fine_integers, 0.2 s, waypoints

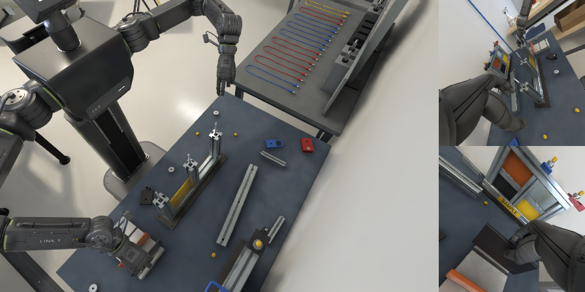R 526 -330 116, 0 0 -100, 100 -2 0, 2, tips 13 34 104, 18 49 105, 4 49 104, -8 34 56, -18 33 50. L 426 265 343, 0 0 -100, -49 87 0, 54, tips 13 -6 105, 20 -73 105, 6 -73 105, -9 -34 55, -18 -33 50. Base. Camera 752 -269 965, -26 44 -86, 83 55 2
52580,-33048,11643,22390,21993,-30,227,1307,3424,10409,1757,4906,10511,395,4917,10409,-817,3405,5588,-1819,3290,4975,42577,26548,34302,-7937,30352,-25,5436,1266,-571,10463,2016,-7274,10535,573,-7259,10536,-851,-3377,5539,-1802,-3309,5011,0,0,0

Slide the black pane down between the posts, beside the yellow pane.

53592,-24729,20606,22422,22157,-128,0,1344,4142,10229,1730,4513,10386,405,4636,10293,-805,3429,5548,-1744,3277,4819,42591,26558,34298,-8025,30332,-29,5530,1246,-547,10462,2015,-7194,10527,568,-7216,10535,-853,-3376,5542,-1783,-3319,5014,-1,0,-1
